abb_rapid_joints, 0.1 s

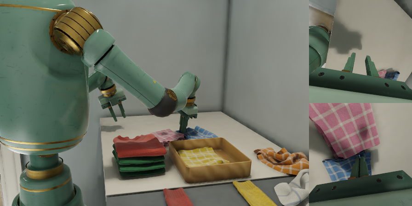R joints 50 17 -44 74 82 -110 80, 540 -134 832, 4 17 -98, 17 97 18, 2. L joints 9 7 -37 127 47 -138 -19, 360 92 862, 35 -2 -94, 89 -30 34, 30. Torso joints 348. Base. Camera -233 -977 1222, 58 78 -24, 81 -59 1
T_ROB_R: MoveAbsJ [49.6,17.4,-44.0,74.0,82.3,-110.2,80.2], vmax, fine, tool0;
T_ROB_R: g_MoveTo 1.8;
T_ROB_L: MoveAbsJ [8.6,7.1,-37.3,127.5,47.3,-138.0,-19.0], vmax, fine, tool0;
T_ROB_L: g_MoveTo 30.4;
Set_torso [348.1];
Set_base [0.0,0.0,0.0];

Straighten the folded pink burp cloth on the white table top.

T_ROB_R: MoveAbsJ [50.2,17.2,-44.1,74.2,83.0,-111.1,81.1], vmax, fine, tool0;
T_ROB_R: g_MoveTo 0.0;
Set_base [0.1,0.1,0.0];
